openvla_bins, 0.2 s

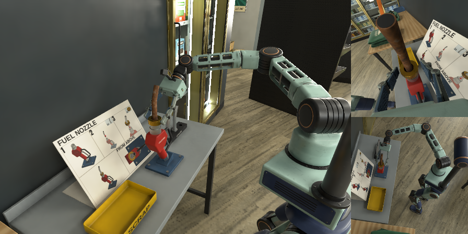R -80 -1 925, -45 83 -31, -83 -27 48, 73. Camera 720, 0 -88 -47

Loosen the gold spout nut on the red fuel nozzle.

129 128 125 127 184 158 134
